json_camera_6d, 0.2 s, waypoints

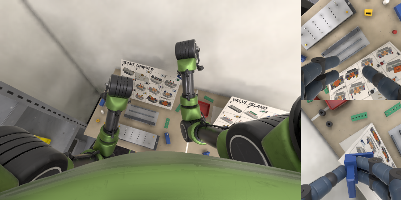R 193 -159 753, 0 39 92, -71 65 -28, 9, tips 0 -13 144, 12 14 146, -12 14 147. L -139 -12 676, 0 40 92, -53 -78 34, 32, tips 0 25 146, 12 -24 146, -12 -24 147. Base. Head -4 67. Camera 965, 0 -39 -92
{"right": {"position": [0.193, -0.159, 0.753], "rotation": [0.708, 0.650, -0.275, -0.706, 0.653, -0.275], "gripper": 0.009, "thumb": [0.000, -0.013, 0.144], "index": [0.012, 0.014, 0.146], "middle": [-0.012, 0.014, 0.147]}, "left": {"position": [-0.139, -0.012, 0.676], "rotation": [-0.850, 0.483, -0.210, -0.527, -0.780, 0.338], "gripper": 0.032, "thumb": [0.000, 0.025, 0.146], "index": [0.012, -0.024, 0.146], "middle": [-0.012, -0.024, 0.147]}, "base": [0.000, 0.000, 0.000], "head": [-0.072, 1.164]}

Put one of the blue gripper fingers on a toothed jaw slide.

{"right": {"position": [0.193, -0.159, 0.753], "rotation": [0.708, 0.651, -0.274, -0.706, 0.653, -0.275], "gripper": 0.000, "thumb": [0.000, 0.014, 0.129], "index": [0.012, -0.011, 0.134], "middle": [-0.012, -0.013, 0.133]}, "left": {"position": [-0.139, -0.012, 0.675], "rotation": [-0.853, 0.479, -0.209, -0.522, -0.781, 0.343], "gripper": 0.032, "thumb": [0.000, 0.025, 0.146], "index": [0.012, -0.023, 0.146], "middle": [-0.012, -0.024, 0.147]}, "base": [-0.094, -0.040, -0.087], "head": [-0.072, 1.164]}
